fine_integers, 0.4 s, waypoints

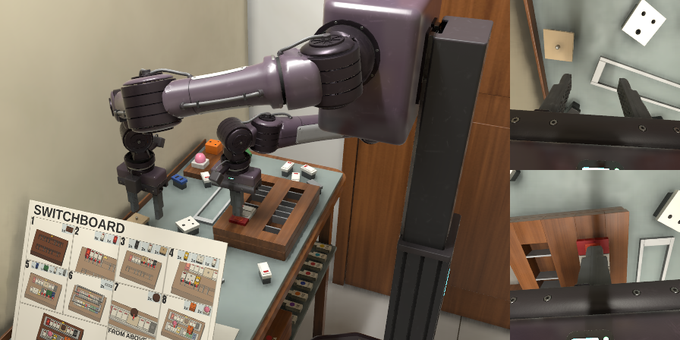R 336 60 103, -1 0 -100, 100 1 -1, 0. L 530 161 116, 0 0 -100, -100 5 0, 60. Base. Camera -170 1080 935, 35 -77 -53, -91 -40 -1
33594,6015,10273,-22065,-22297,86,0,53041,16146,11570,-21698,22714,49,6001,0,0,0

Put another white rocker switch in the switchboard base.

40935,182,11255,-21455,-22973,7,2800,52896,16053,11667,-21671,22708,39,6001,0,0,0
